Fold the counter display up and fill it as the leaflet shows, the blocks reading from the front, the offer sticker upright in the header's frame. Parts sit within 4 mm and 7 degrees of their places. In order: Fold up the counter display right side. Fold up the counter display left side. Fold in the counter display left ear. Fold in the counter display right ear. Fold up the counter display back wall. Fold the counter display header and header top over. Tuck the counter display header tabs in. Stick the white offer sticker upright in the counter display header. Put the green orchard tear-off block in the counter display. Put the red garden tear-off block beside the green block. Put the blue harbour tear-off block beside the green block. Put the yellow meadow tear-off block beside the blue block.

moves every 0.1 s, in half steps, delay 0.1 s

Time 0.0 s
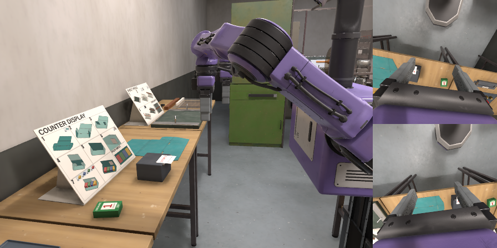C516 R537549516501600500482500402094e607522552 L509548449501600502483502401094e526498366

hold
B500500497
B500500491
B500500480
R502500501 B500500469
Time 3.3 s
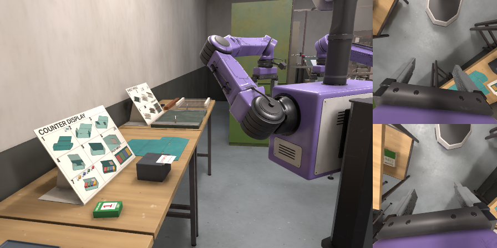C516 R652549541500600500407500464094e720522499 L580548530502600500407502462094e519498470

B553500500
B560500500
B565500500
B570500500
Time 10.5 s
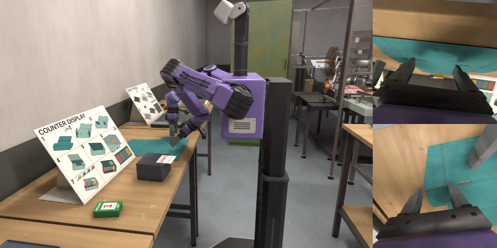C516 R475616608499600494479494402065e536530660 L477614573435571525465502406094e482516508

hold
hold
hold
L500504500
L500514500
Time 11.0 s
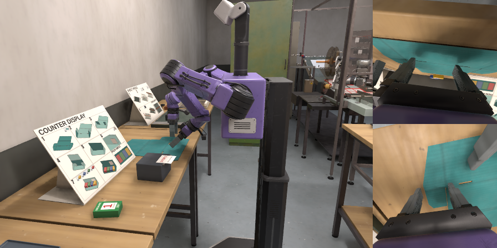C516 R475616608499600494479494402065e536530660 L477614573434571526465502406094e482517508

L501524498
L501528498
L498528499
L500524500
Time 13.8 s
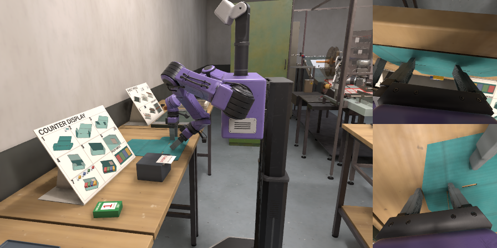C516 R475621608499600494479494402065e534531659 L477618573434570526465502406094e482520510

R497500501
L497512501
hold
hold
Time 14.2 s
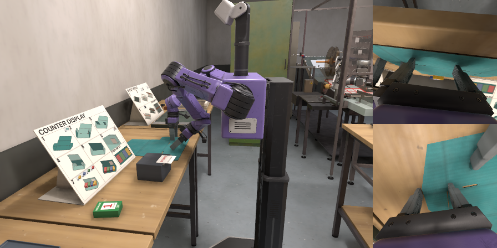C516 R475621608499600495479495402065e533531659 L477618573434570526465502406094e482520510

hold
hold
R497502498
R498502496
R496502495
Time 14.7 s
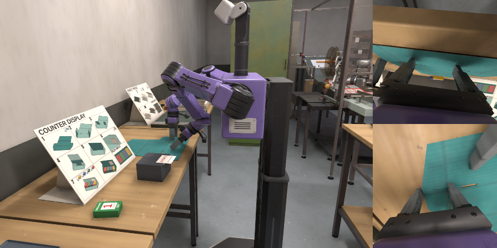C516 R475621608499600494479494402065e534531659 L477618573434570526465502406094e482520510

R496502495
R496502495
hold
hold
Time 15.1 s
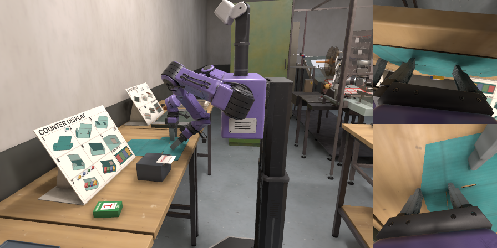C516 R475621608499600495479495402065e533530659 L477618573434570526465502406094e482520510

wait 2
R498500496
R498496496
R498494496
R498492496
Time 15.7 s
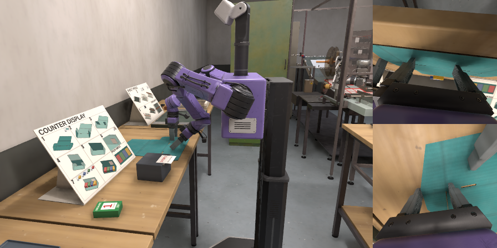C516 R475621608499600495479495402065e533530658 L477618573434570526465502406094e482520510

R498490496
R496488495
R497486493
R497484493
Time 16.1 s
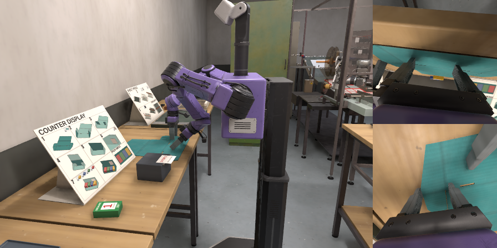C516 R475620607499600495479495402065e533530659 L477618573434570526465502406094e482520510

R497482493
R497480493
R496480495
R496480495
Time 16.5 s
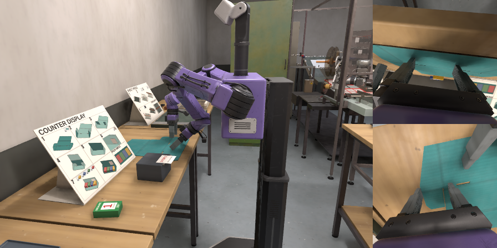C516 R475617606499600494479494402065e533529659 L477618573434570526465502406094e482520510

R496480492
R494480487
R494482484
R496486485
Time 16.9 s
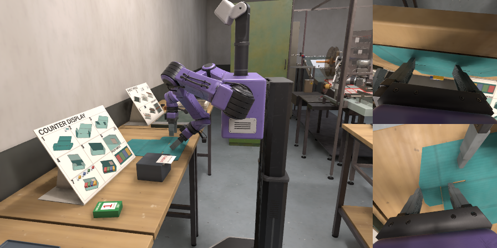C516 R474613605499600494479494402065e533527658 L477618573434570526465502406094e482520510

hold
R498496496
hold
hold
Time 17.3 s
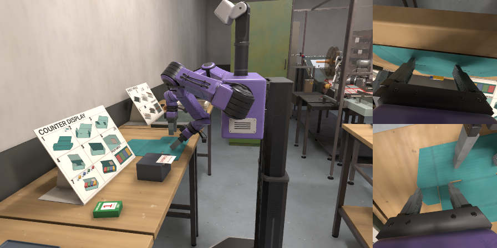C516 R474612603499600494479494402065e532526657 L477618573434570526465502406094e482520510

hold
R498504506
R500508514
R502514523
R503520528499502497500
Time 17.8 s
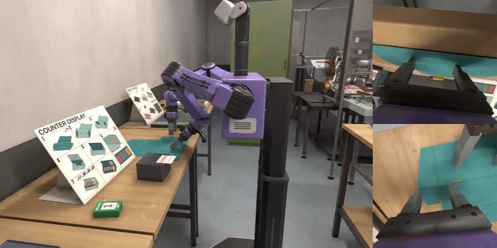C516 R474612604499600494479494402065e533526658 L477618573434570526465502406094e482520510

R502526526
R501528520
R499532512
R498534506
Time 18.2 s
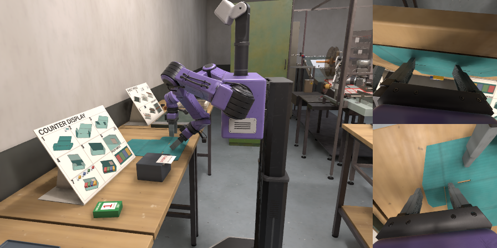C516 R475616608500600494478494403065e535528659 L477618573434570526465502406094e482520510

R499532502
R499524502
R499516502
hold
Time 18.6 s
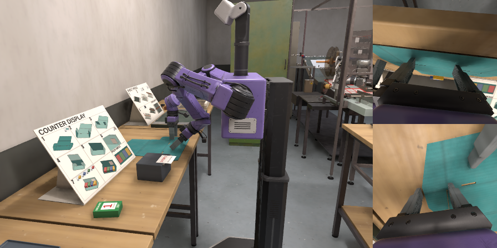C516 R475620608500600494478494403065e533529658 L477618573434570526465502406094e482520510

hold
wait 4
R496502499
hold
hold
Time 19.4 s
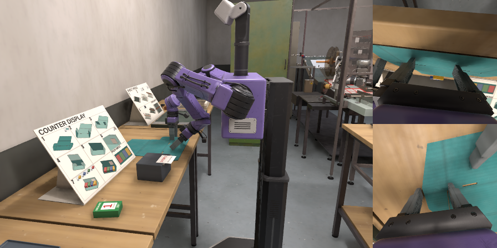C516 R475621608500600494478494403065e533529658 L477618573434570526465502406094e482520510

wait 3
R497502498
R496502495
R496502492
R497502491
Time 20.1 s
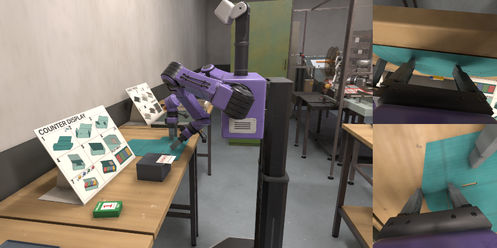C516 R474621608500600494478494403065e532529658 L477618573434570526465502406094e482520510

R497502491
hold
hold
R497500493
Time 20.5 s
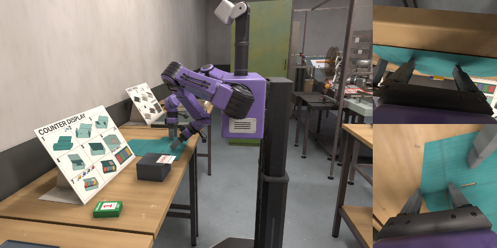C516 R474621608500600495478495403066e531529658 L477618573434570526465502406094e482520510

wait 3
R497500493
hold
R498500492
hold
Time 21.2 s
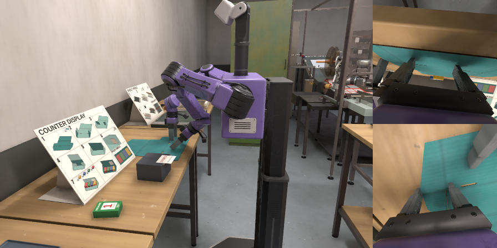C516 R474621607500600495478495403066e531529657 L477618573434570526465502406094e482520510

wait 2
R497498493
R497496493
R497494493
R497492493
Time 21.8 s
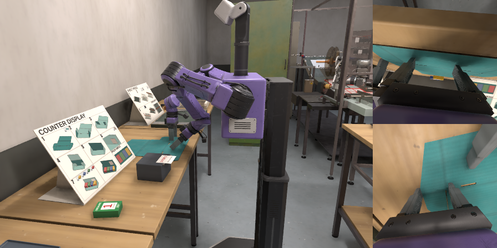C516 R474621607500600495478495403066e531529657 L477618573434570526465502406094e482520510

R498490492
R498488492
R498486492
R498488492
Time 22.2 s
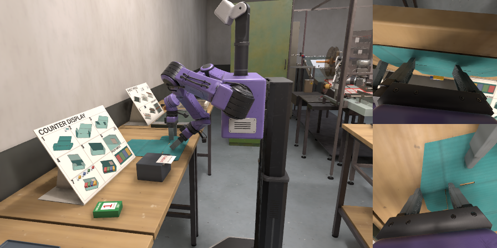C516 R474620607500600495478495403066e531528657 L477618573434570526465502406094e482520510

hold
hold
R499498494
R499498494
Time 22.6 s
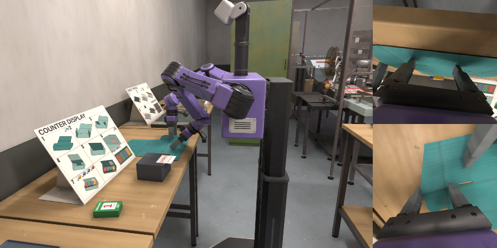C516 R474618607500600495478495403066e531527657 L477618573434570526465502406094e482520510

hold
hold
R498498496
R498496496
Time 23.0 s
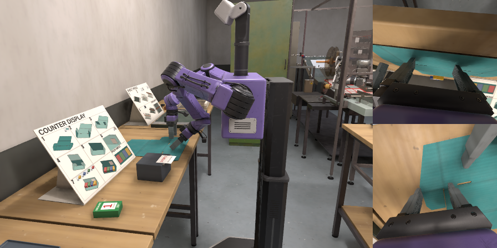C516 R474618606500600494478494403065e532527657 L477618573434570526465502406094e482520510

R496492495
R496490492
R495486489
R496484488
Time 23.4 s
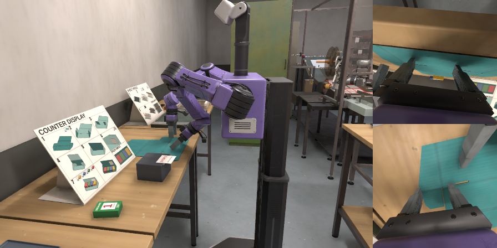C516 R474617605500600494478494403065e531527657 L477618573434570526465502406094e482520510

R496484485
R496484485
R495486482
R495486482
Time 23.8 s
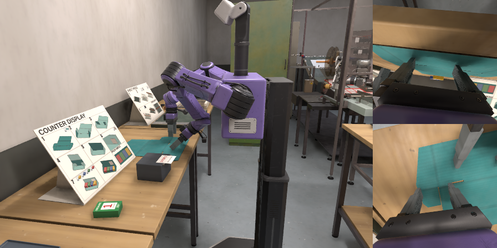C516 R473614603500600494478494403065e530525656 L477618573434570526465502406094e482520510

R496490485
hold
R496498495
hold
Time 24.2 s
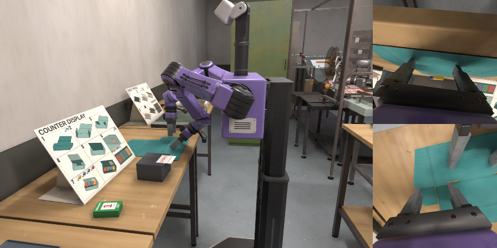C516 R473612600500600494478494403065e529524655 L477618573434570526465502406094e482520510

R497500501
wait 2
L498514499
L498518499
hold
L498520499
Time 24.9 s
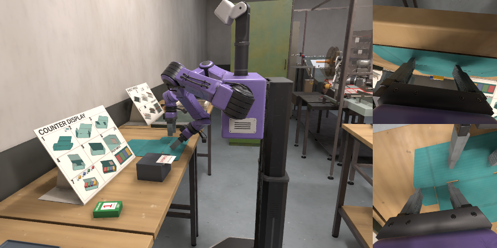C516 R473612600500600494478494403065e529523655 L477618573433570526465502406094e482520510

hold
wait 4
R499504512
R502508523
R503516536
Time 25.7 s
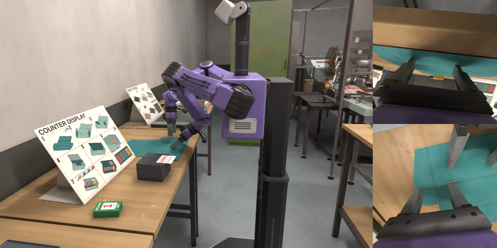C516 R473612600500600494478494403065e529523655 L477618573433570526465502406094e482520511

R505524542
R504534537
R502540526502498501500
R498540513
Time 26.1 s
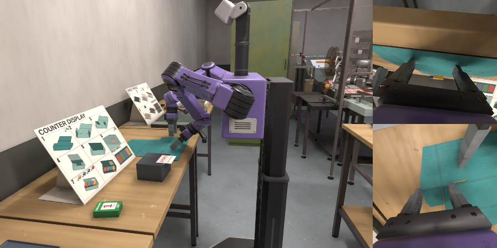C516 R474615606500600494478494403065e533526657 L477618573433570526465502406094e482520511

R497536508
R496524502
hold
hold
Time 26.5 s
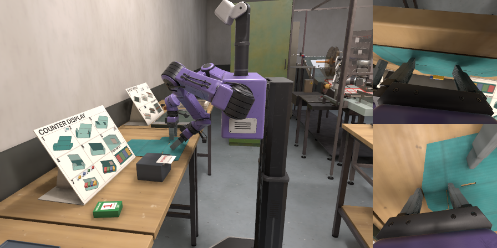C516 R474621608499600495479495402065e532527657 L477618573433570526465502406094e482520511

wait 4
R494502501
hold
hold
R496502502
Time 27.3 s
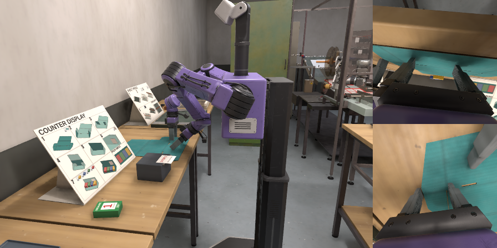C516 R474621607499600495479495402065e531528657 L477618573433570526465502406094e482520511

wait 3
R497504501
R497506501
R497508501
R497510501
R497502501
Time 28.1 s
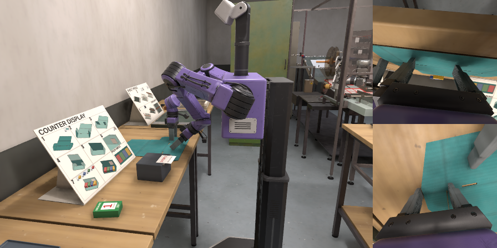C516 R474621608499600495479495402065e531528657 L477618573433570526465502406094e482520511

L497522498
hold
hold
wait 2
R495502497
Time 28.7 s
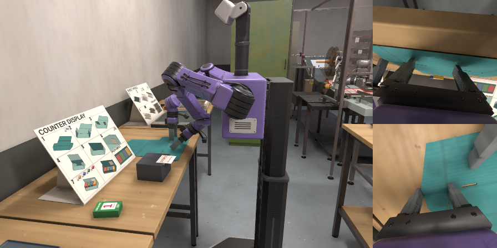C516 R474621607499600495479495402065e531527657 L477618573433570526465502406094e482520511

R494502494
hold
hold
R495494497
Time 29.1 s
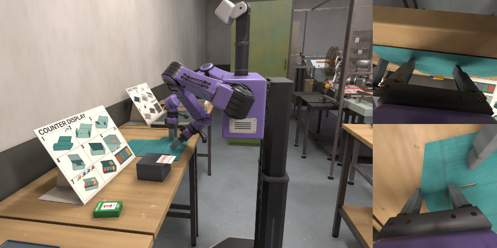C516 R474621607499600495479495402065e530527657 L477618573433570526465502406094e482520511

R496486495
R496474492
R493466488498500499500
R492460483
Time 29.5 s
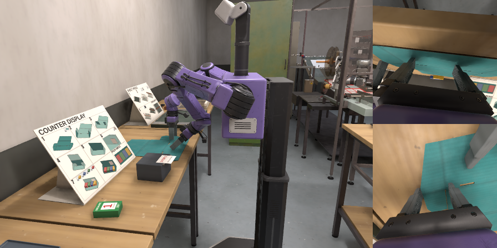C516 R474619607499600495479495402066e531526657 L477618573433570526465502406094e482520511

R490458479
R491460474
R490464469
R490470464e481482485
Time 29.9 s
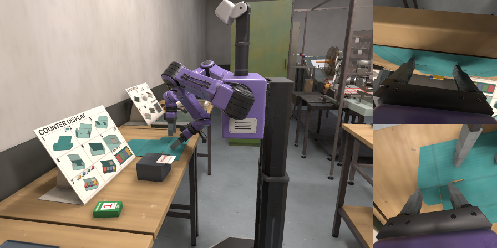C516 R473612603499600495478495402065e531523656 L477618573433570526465502406094e482520511

R489474459
R487480455
R487486455
R485492454
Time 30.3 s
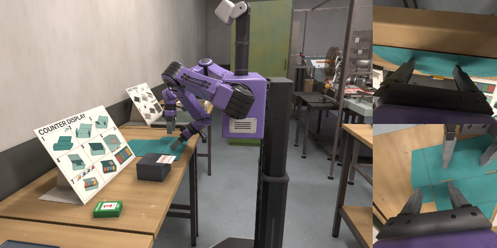C516 R472608597500600495479495402065e527520653 L477618573433570526465502406094e482520511

R487500455
R487506458e468496476
R488510463
R492508476
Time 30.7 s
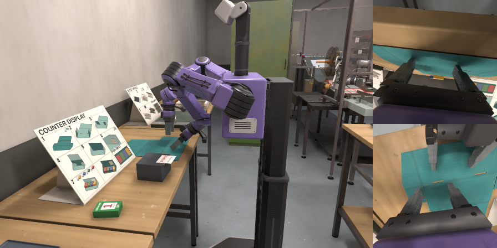C516 R470607589500600495479495402065e521517648 L477618573433569526465502406094e482520511

hold
hold
hold
hold
hold
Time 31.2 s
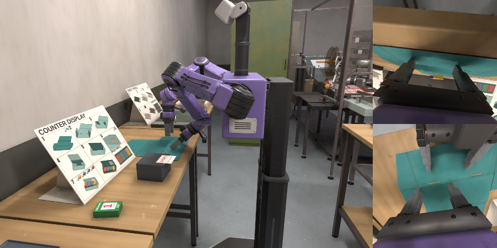C516 R470608586500600495479495402065e519517647 L477618573433570526465502406094e482520511

L497516498
L497512498
L497510498
L496508499
L498508499
L498506499
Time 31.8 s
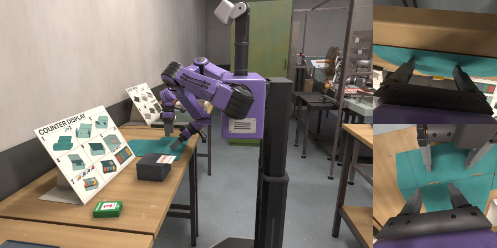C516 R470608587500600495479495402065e519517647 L477618573434570526465502406094e482520510

hold
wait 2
B496500500
R498502499 B483500500
L503506499 B468500500
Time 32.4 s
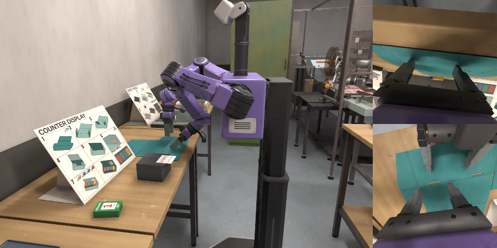C516 R470608587500600495479495402065e520517647 L477618573434571526465502406094e482519510

B457500500
B458500500
B468500500
B485500500
